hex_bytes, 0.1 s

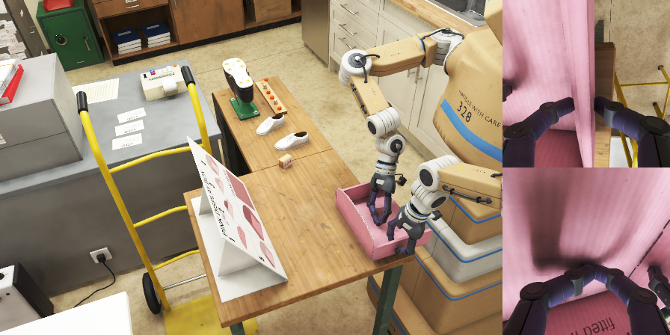R 281 1012 845, -21 83 -52, 43 -40 -81, 0, tips 0 2 142, 0 10 147. L 309 997 734, -21 98 7, 29 13 -95, 15, tips 0 14 144, 0 -18 145. Base. Camera 1026, -7 67 74, 99 10 0

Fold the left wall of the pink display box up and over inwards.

800800800800800800FFF8008008008008008007FD8057FF8AB8057DFFF38008008008008107F5800800800
